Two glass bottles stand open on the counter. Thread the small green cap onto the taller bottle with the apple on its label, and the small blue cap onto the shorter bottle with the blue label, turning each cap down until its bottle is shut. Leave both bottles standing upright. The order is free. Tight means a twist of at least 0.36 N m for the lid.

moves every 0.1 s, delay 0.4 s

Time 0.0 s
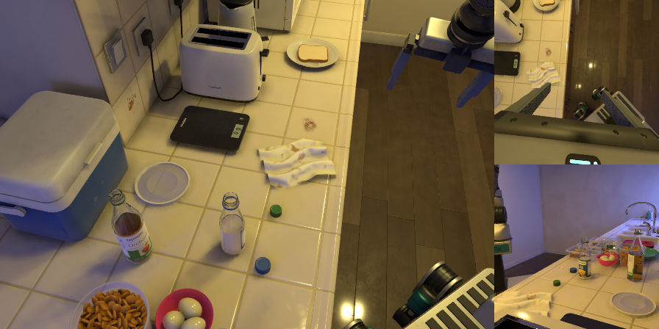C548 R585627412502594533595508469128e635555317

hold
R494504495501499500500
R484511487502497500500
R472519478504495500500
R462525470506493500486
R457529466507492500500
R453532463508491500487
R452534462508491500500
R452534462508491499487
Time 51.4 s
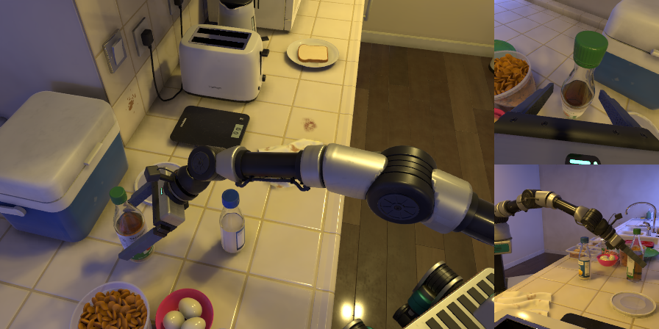C548 R425691371426566486481500598126e556622349

R542447507
R540450506
R536456506
R529464504
R522472504
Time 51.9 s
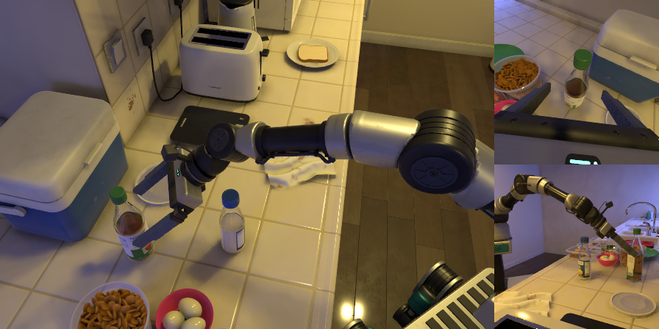C548 R436677373426566486481500598128e564604351

R514481502
R508490502
hold
R501499501
hold
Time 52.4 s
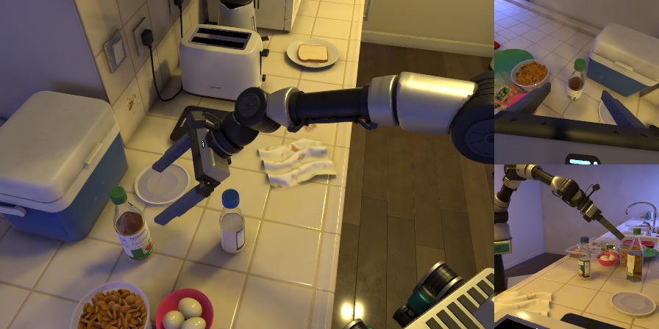C548 R449661376426566486481500598128e576587350

hold
hold
hold
R500500499
hold
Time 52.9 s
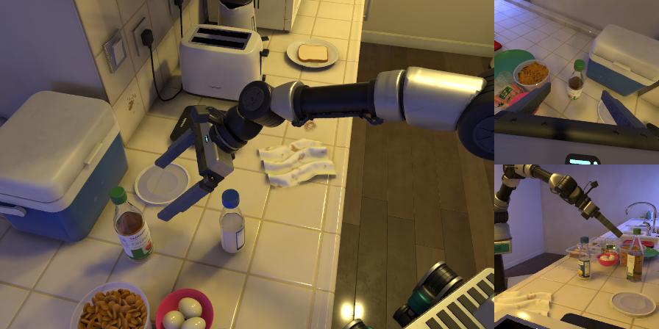C548 R450659376427567486481500598128e578585349

hold
hold
hold
hold
hold
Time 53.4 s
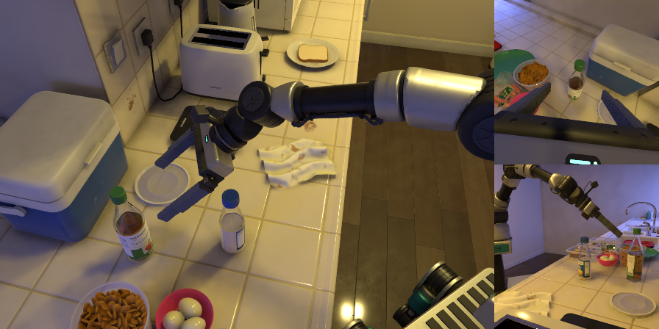C548 R450659376427567486481500598128e578585349

hold
hold
hold
hold
hold
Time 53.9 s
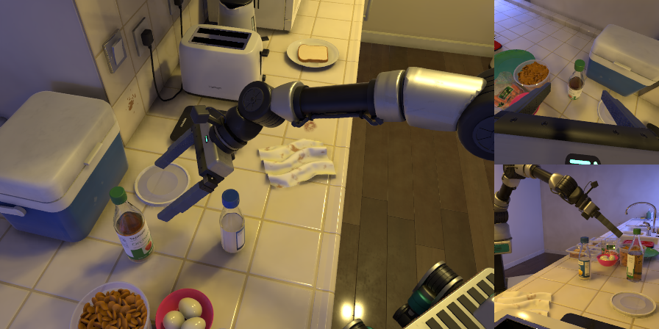C548 R450659376427567486481500598128e578585349

done
